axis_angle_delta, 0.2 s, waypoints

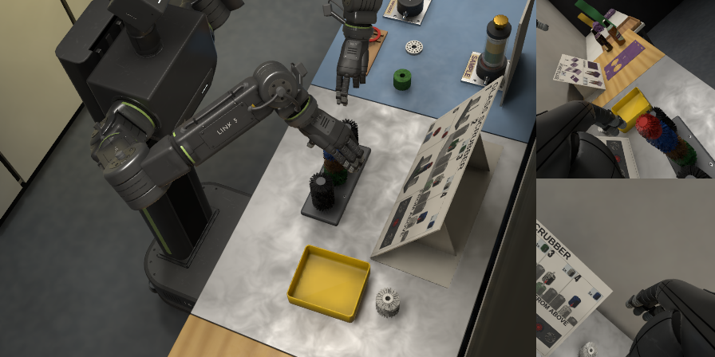R 554 -130 435, 0 0 -100, 100 0 0, 81, tips 13 -10 103, 18 89 104, 3 90 105, -11 90 102, -24 88 86. L 472 128 301, 0 1 -100, -12 99 1, 81, tips 13 11 103, 20 -89 104, 5 -90 105, -8 -34 56, -18 -32 50. Base. Camera 889 -799 1555, -32 43 -84, 90 42 -13

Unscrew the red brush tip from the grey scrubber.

right position: 0.0 0.0 0.0; rotation: 0.81 -0.56 0.20 0.1
left position: -0.1 -2.5 -0.5; rotation: -0.06 0.00 -1.00 11.5; thumb: 0.0 0.0 0.0; ring: 0.0 -0.1 0.0; little: 0.0 -0.1 0.0
base: 0.1 0.0 0.1
